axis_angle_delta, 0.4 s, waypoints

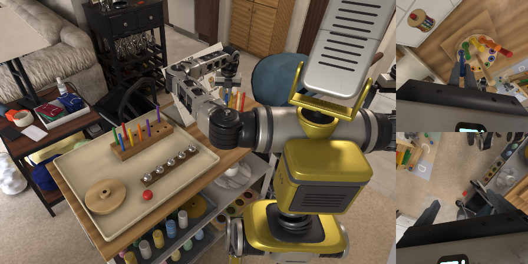R 298 -358 294, 0 0 -100, 0 100 0, 110. L 521 181 166, 0 0 -100, -5 -100 0, 11. Base. Camera -483 281 858, 74 2 -67, 3 -100 0

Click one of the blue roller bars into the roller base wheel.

left position: -0.1 0.1 -1.0; gripper: 0.0
base: 0.0 0.0 0.0
